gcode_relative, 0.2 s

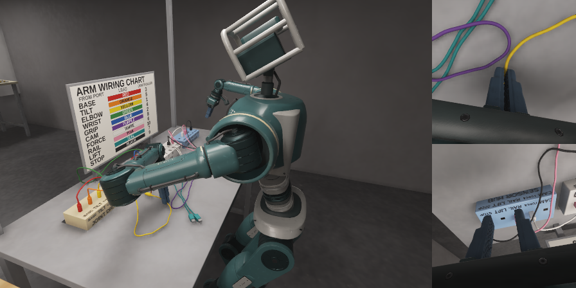R 446 -581 193, 34 0 -94, 0 100 0, 30. L 371 79 21, -19 5 -98, 35 94 -2, 3. Base. Camera -63 753 598, 30 -87 -39, -94 -33 3

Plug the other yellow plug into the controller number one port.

T2 G91 G1 X-14.4 Y20.3 Z2.5 A-3.1 B-4.4 C-9.8 S0.0
